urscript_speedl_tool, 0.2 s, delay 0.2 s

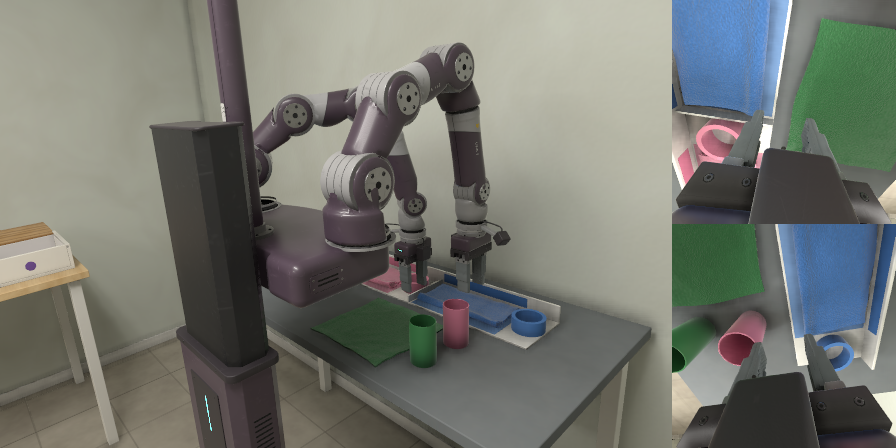R 287 462 1009, 1 100 0, 75 -1 66, 50. L 173 516 1144, 0 100 0, -77 1 -64, 50. Base. Camera 593, -2 28 96, 100 7 0

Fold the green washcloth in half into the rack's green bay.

speedl(in_tool([0.109, -0.180, 0.048, -0.01, 0.01, 0.05]), a=5) # right
rq_move(120) # right
speedl(in_tool([-0.109, 0.174, 0.023, -0.01, 0.01, 0.03]), a=5) # left
rq_move(120) # left
set_base([0.000, 0.000, 0.00])
